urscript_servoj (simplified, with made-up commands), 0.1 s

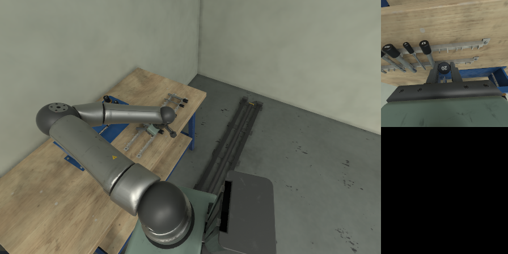R joints 16 77 -65 128 -59 -84 -134, 276 -391 85, 52 -14 -84, 27 96 0, 27. Torso joints 584. Base. Camera -50 78 826, 14 -58 -80, -97 -24 0
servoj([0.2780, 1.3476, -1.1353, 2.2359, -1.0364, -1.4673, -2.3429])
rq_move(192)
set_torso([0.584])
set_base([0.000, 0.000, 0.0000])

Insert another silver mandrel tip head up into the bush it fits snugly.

servoj([0.1867, 1.3223, -1.2323, 2.1719, -1.2269, -1.3686, -2.1571])
rq_move(255)
set_base([0.000, 0.000, -0.0001])
